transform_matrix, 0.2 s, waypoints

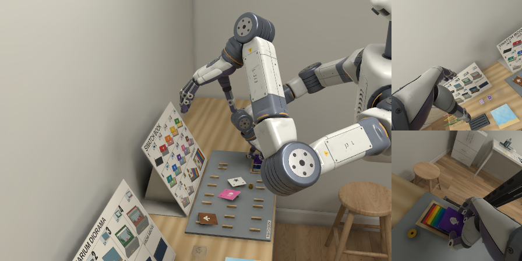R 421 -427 44, 13 -22 -97, -99 0 -13, 34, tips 15 14 111, 15 79 112, 6 45 62, -10 43 56, -22 42 51. L 519 247 548, 0 0 -100, -100 0 0, 96, tips 15 12 123, 21 -106 124, 4 -106 125, -13 -107 122, -28 -104 102. Base. Camera 329 1364 1015, 18 -89 -42, -98 -19 -2
right matrix: -0.024 -0.992 0.125 0.421 -0.976 -0.004 -0.218 -0.427 0.216 -0.127 -0.968 0.044; gripper: 0.034; thumb: 0.015 0.014 0.111; index: 0.015 0.079 0.112; middle: 0.006 0.045 0.062; ring: -0.010 0.043 0.056; little: -0.022 0.042 0.051
left matrix: 0.001 -1.000 0.001 0.519 -1.000 -0.001 0.000 0.247 0.000 -0.001 -1.000 0.548; gripper: 0.096; thumb: 0.015 0.012 0.123; index: 0.021 -0.106 0.124; middle: 0.004 -0.106 0.125; ring: -0.013 -0.107 0.122; little: -0.028 -0.104 0.102
base: 0.000 0.000 0.000

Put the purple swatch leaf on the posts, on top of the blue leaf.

right matrix: -0.023 -0.992 0.125 0.421 -0.976 -0.005 -0.217 -0.427 0.216 -0.127 -0.968 0.043; gripper: 0.019; thumb: 0.016 0.021 0.110; index: 0.017 0.073 0.111; middle: 0.006 0.045 0.063; ring: -0.011 0.043 0.056
